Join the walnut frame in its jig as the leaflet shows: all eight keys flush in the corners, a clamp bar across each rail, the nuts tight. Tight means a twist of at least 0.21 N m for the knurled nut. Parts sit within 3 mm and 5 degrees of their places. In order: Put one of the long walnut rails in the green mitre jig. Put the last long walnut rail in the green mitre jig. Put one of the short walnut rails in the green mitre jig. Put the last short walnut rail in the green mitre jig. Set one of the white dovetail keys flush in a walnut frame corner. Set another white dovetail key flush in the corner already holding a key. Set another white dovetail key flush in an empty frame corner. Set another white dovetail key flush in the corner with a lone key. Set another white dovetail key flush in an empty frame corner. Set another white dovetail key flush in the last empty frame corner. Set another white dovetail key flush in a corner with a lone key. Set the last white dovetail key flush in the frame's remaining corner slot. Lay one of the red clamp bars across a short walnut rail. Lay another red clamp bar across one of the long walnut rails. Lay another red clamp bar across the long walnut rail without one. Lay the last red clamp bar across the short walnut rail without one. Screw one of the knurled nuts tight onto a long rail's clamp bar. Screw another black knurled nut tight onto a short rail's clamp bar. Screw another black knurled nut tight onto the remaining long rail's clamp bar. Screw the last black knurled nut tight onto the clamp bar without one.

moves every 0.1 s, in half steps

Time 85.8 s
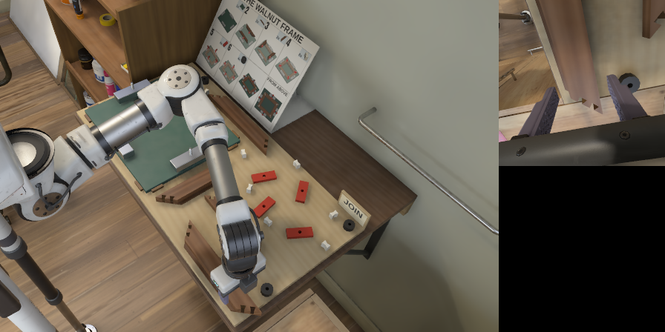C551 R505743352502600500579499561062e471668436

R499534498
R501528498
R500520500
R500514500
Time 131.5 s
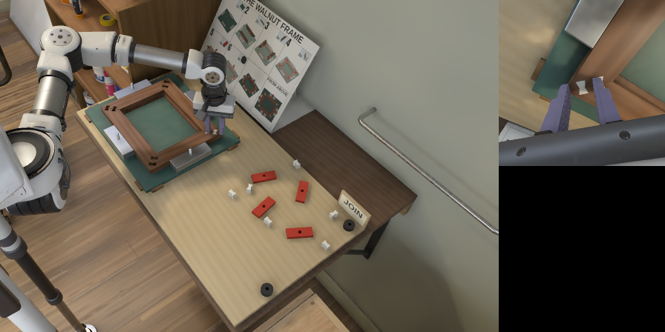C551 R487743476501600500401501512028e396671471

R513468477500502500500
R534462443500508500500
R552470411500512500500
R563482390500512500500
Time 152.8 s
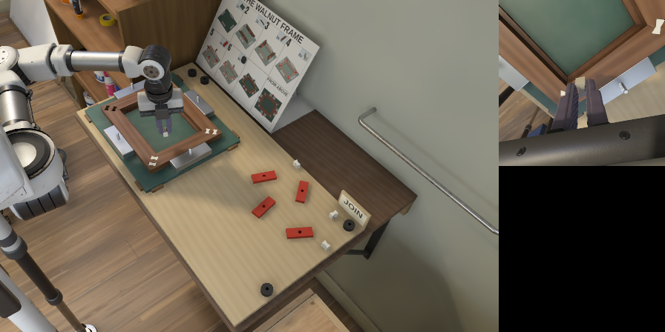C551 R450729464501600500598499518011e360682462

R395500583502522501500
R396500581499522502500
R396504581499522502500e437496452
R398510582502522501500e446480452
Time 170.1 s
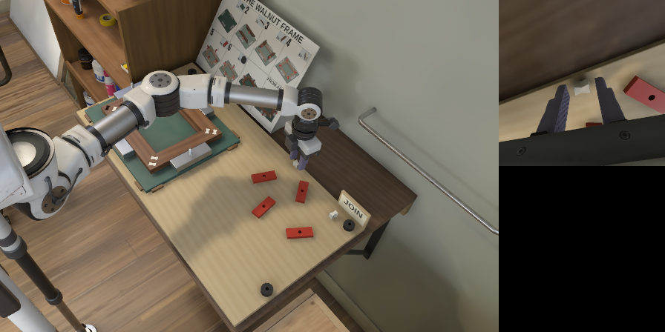C551 R547748453501600501548500412034e455688454

hold
hold
R500500500499502502476
hold
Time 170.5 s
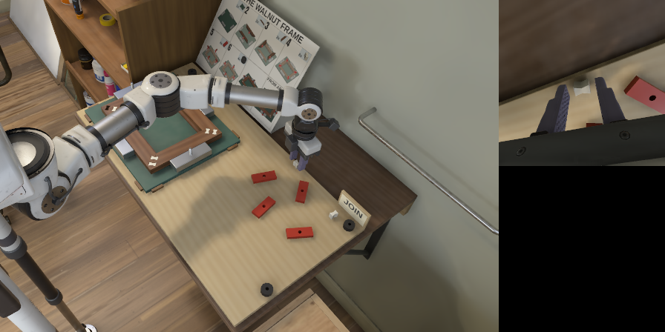C551 R547749453500600500547500412033e455688454

R500500500500500500500
hold
hold
hold
R500496500
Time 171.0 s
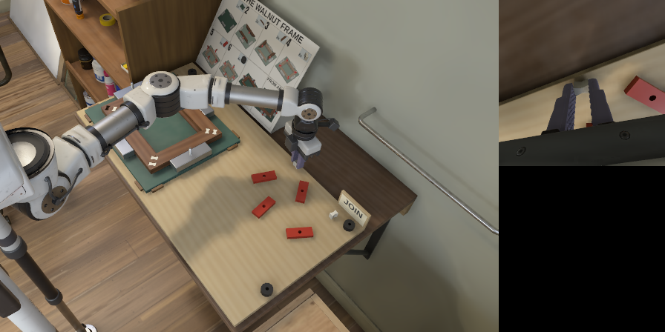C551 R547749453501600500548500412018e455688454

R500476500
R500456500
R501454498
R500466500
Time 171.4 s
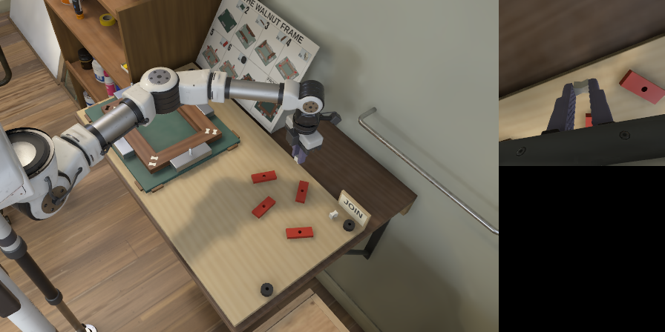C551 R547742453501600500548500412018e455685454

R500484500
hold
hold
R492478506500498500500
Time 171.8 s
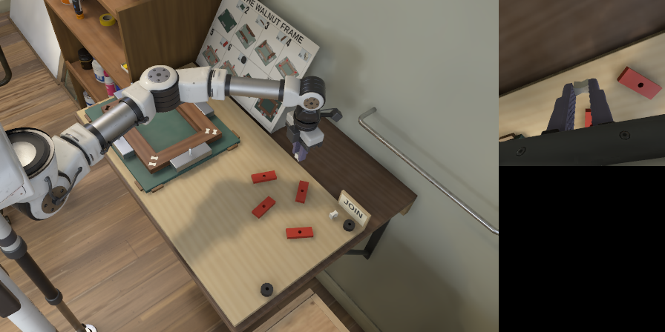C551 R547740452501600500548500412018e455684454

R478456516500494500500
R448448541500486500500
R416456562498478499500
R396470579498472499500
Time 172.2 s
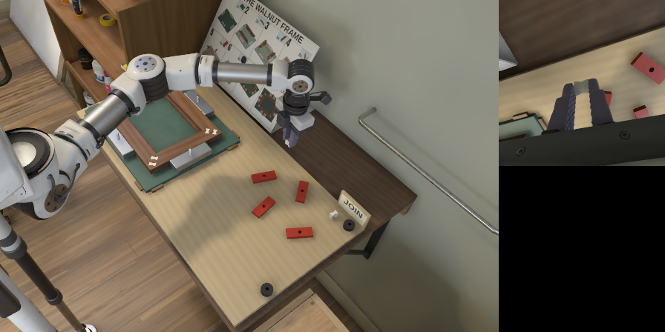C551 R537731460501600501556500417018e445679460

R391484582499472502500e396496546
R389494581499472502500e394504539
R389498581499470502500
R389500583499470502500
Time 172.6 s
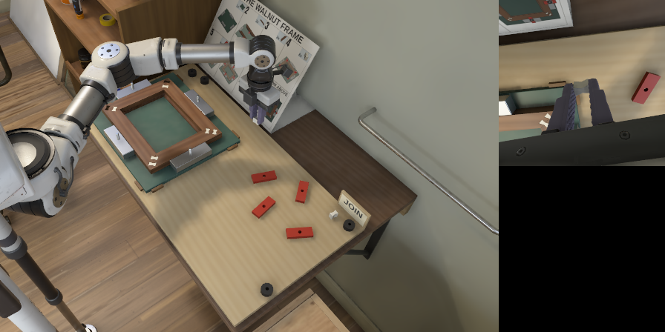C551 R514728478501600501572500431018e423678469

R389500581500472500500
R389500581500472500500
R391500582500470500500
R391500584499470502500
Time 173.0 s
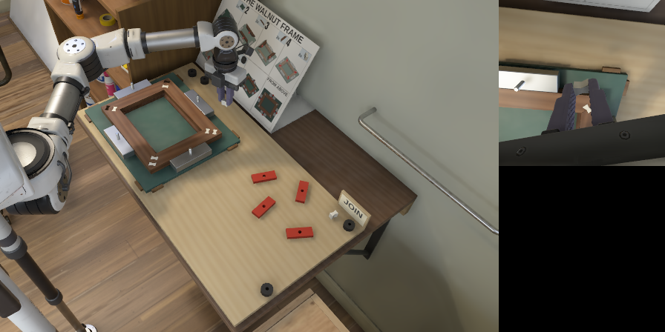C551 R491728495501600501585499447018e402678472

R391500584499470502500
R389500583500472500500
R389502581500472500500
R389506581500470500500
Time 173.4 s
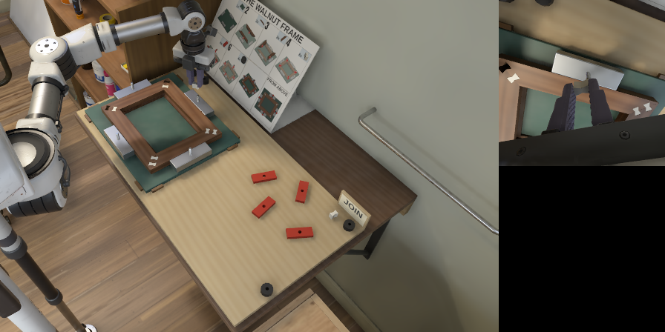C551 R468728513501600500594499466018e387679471

R394514580500470500500
R405528571502474501500
R422542558501480502500
R452544535499488502500
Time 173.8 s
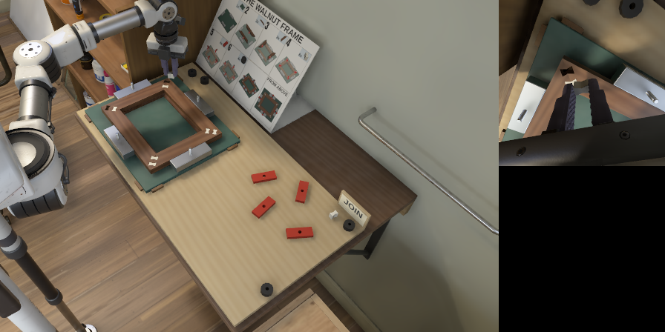C551 R448734528501600501599499484018e378681469

R480540517
R494530505
R498522499
R501518498
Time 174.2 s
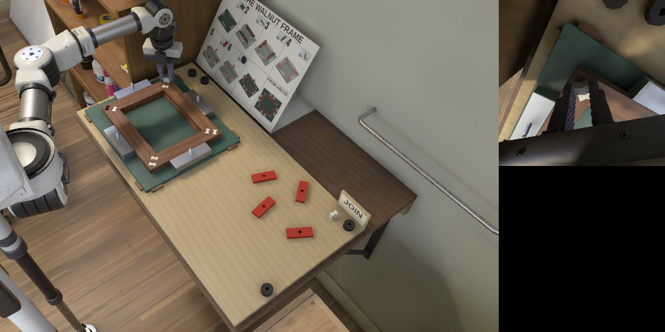C551 R445741530500600500599500486018e378684469

R500518500
R502512501
hold
hold
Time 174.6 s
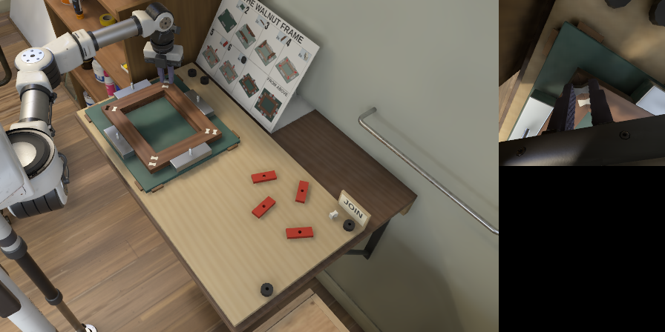C551 R445743530500600500599500486018e378686469

R500500500502500499516
hold
R500500500500500500500
hold
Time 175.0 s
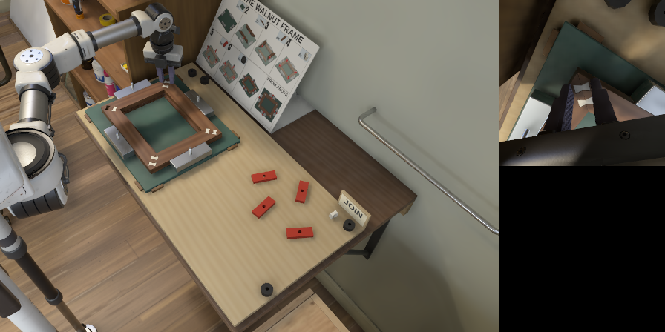C551 R445743530501600501599500486030e377686469

hold
hold
R501496498
R506480494
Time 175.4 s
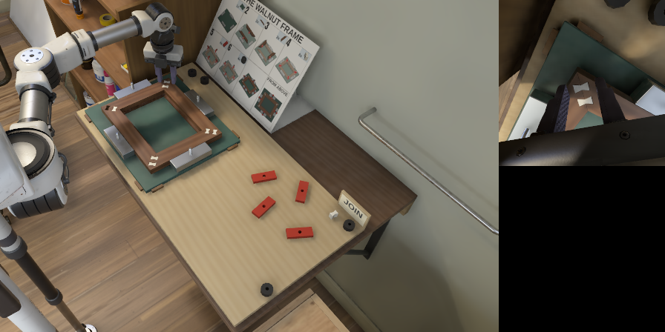C551 R445743530500600501599500486034e377686469

R515460486500502500500
R541450462500508500500e506484500
R568454435500514500500
R588468418500518500500
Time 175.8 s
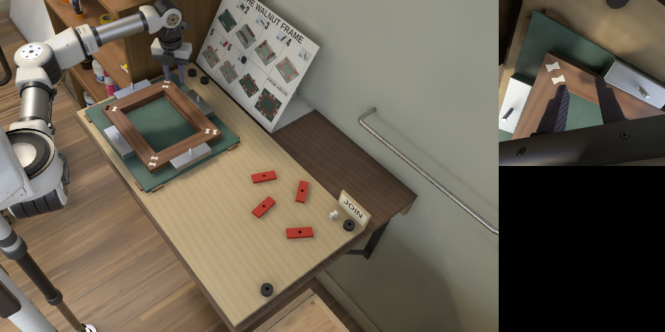C551 R456733520501600501598500480034e379682469

R593480414500520500500
R595492410498520499500
R595498410498518499496
R595500410498518499500
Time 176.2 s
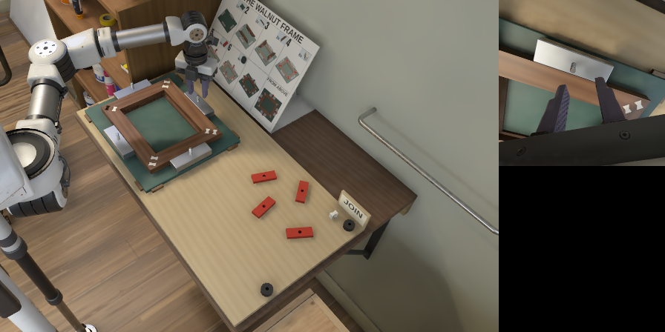C551 R475732501501600501594499466034e387680471

R595500410500520500500
R595500410500520500506
R595500410500520500500
R594500412498518499500
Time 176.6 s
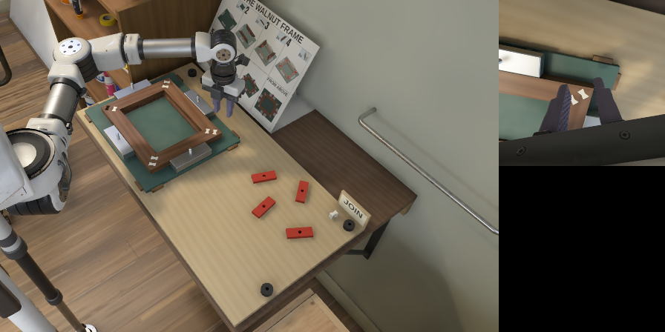C551 R495731482501600501588500453030e402679472

R594500412500518500500
R594500412500520500500
R595500410500520500500
R595500410498518499500
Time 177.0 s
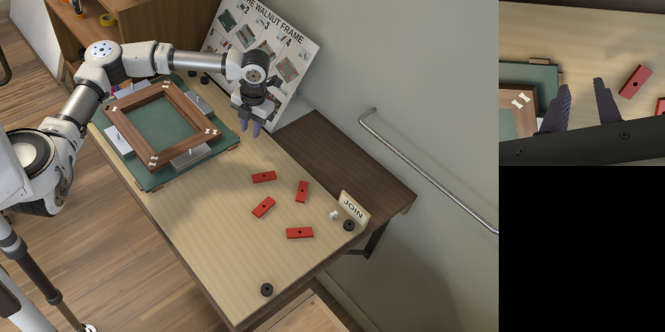C551 R514731463500600500581500441030e421679470

R595500410501518498500
R595500410501520498500
R595500410500520500500
R595500410500520500500
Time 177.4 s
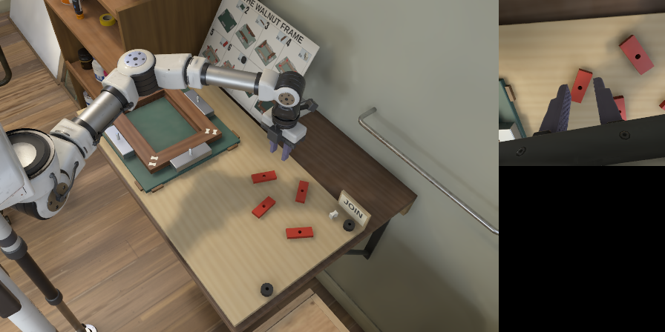C551 R534731443500600500572500431030e442679462

R594500412501520498500
R594502412501520498500
R594506412501518498500
R595514410500518500500
